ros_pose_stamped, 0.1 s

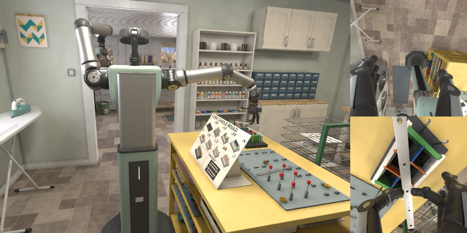R 48 -857 978, -1 -4 -100, 66 -75 2, 12, tips 0 -18 129, 23 77 145, 0 12 129, -23 78 145. L 508 226 1362, 0 0 -100, 0 -100 0, 126, tips 0 76 145, 23 -74 147, 0 -74 147, -23 -74 147. Base. Camera -1271 61 1432, 94 -23 -26, -23 -97 3
right_pose: {position: {x: 0.0485, y: -0.8572, z: 0.9782}, orientation: {x: 0.935, y: 0.354, z: -0.012, w: 0.015}}
right_gripper: {position: 0.0124}
right_thumb: {thumb_x: 0.0000, thumb_y: -0.0185, thumb_z: 0.1291}
right_index: {index_x: 0.0230, index_y: 0.0774, index_z: 0.1450}
right_middle: {middle_x: 0.0000, middle_y: 0.0116, middle_z: 0.1289}
right_ring: {ring_x: -0.0230, ring_y: 0.0777, ring_z: 0.1450}
left_pose: {position: {x: 0.5081, y: 0.2264, z: 1.3617}, orientation: {x: -1.000, y: 0.000, z: 0.000, w: 0.001}}
left_gripper: {position: 0.1261}
left_thumb: {thumb_x: 0.0000, thumb_y: 0.0757, thumb_z: 0.1449}
left_index: {index_x: 0.0230, index_y: -0.0741, index_z: 0.1465}
left_middle: {middle_x: 0.0000, middle_y: -0.0741, middle_z: 0.1465}
left_ring: {ring_x: -0.0230, ring_y: -0.0741, ring_z: 0.1465}
base: {forward: 0.0000, left: 0.0000, turn_left: 0.000}

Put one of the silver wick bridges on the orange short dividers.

right_pose: {position: {x: 0.0543, y: -0.8641, z: 0.9789}, orientation: {x: 0.983, y: 0.182, z: -0.010, w: 0.019}}
right_gripper: {position: 0.0000}
right_thumb: {thumb_x: 0.0000, thumb_y: -0.0089, thumb_z: 0.1244}
right_index: {index_x: 0.0230, index_y: 0.0771, index_z: 0.1452}
right_middle: {middle_x: 0.0000, middle_y: -0.0048, middle_z: 0.1172}
right_ring: {ring_x: -0.0230, ring_y: 0.0775, ring_z: 0.1456}
base: {forward: 0.0001, left: -0.0001, turn_left: 0.000}
